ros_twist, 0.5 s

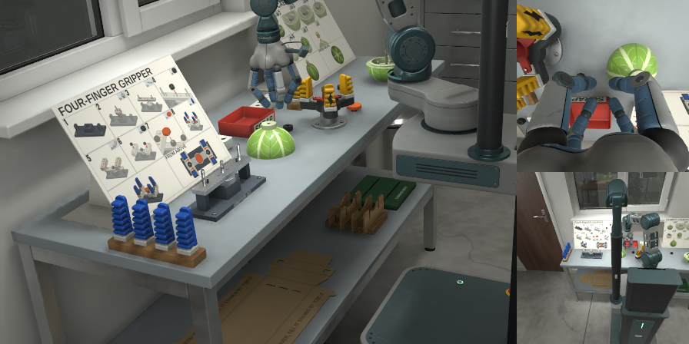R 505 73 114, -2 -5 -100, 74 67 -5, 36, tips 0 -28 158, 27 0 157, 0 27 157, -28 0 157. Base. Camera -386 1677 706, 47 -79 -40, -87 -48 -9

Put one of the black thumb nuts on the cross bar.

twist: {linear: {x: 0.016, y: -0.120, z: -0.084}, angular: {x: -0.01, y: 0.03, z: -0.56}}
gripper: {position: 0.036}
thumb: {thumb_x: 0.000, thumb_y: 0.000, thumb_z: 0.000}
index: {index_x: 0.000, index_y: 0.000, index_z: 0.000}
middle: {middle_x: 0.000, middle_y: 0.000, middle_z: 0.000}
ring: {ring_x: 0.000, ring_y: 0.000, ring_z: 0.000}
cmd_vel: {linear: {x: 0.000, y: 0.000}, angular: {z: 0.000}}
